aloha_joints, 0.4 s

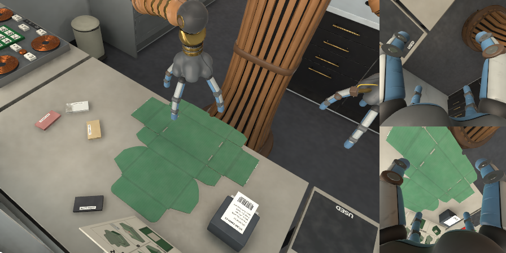R joints 28 70 -77 101 77 -102 -22, 648 -22 234, -6 9 -99, -2 100 9, 195, tips 0 -110 179, 109 0 179, 0 109 179, -109 0 179. L joints -87 -66 103 133 80 -115 125, 434 473 270, 0 0 -100, 0 -100 0, 195, tips 0 110 179, 110 0 179, 0 -110 179, -110 0 179. Torso joints 463. Base. Camera 1225 288 871, -56 -29 -78, -57 82 10
[-1.514, -1.149, 1.790, 2.326, 1.390, -2.008, 2.182, 1.00, 0.000, 0.110, 0.179, 0.110, 0.000, 0.179, 0.000, -0.110, 0.179, -0.110, 0.000, 0.179, 0.493, 1.215, -1.337, 1.764, 1.340, -1.789, -0.388, 1.00, 0.000, -0.110, 0.179, 0.109, 0.000, 0.179, 0.000, 0.109, 0.179, -0.109, 0.000, 0.179, 0.463, 0.000, 0.000, 0.000]

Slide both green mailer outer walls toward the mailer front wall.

[-1.511, -1.149, 1.789, 2.326, 1.389, -2.008, 2.179, 1.00, 0.000, 0.110, 0.179, 0.110, 0.000, 0.179, 0.000, -0.110, 0.179, -0.110, 0.000, 0.179, 0.663, 1.212, -1.454, 1.653, 1.360, -1.576, -0.629, 1.00, 0.000, -0.110, 0.179, 0.109, 0.000, 0.179, 0.000, 0.109, 0.179, -0.109, 0.000, 0.179, 0.464, 0.000, 0.000, 0.001]
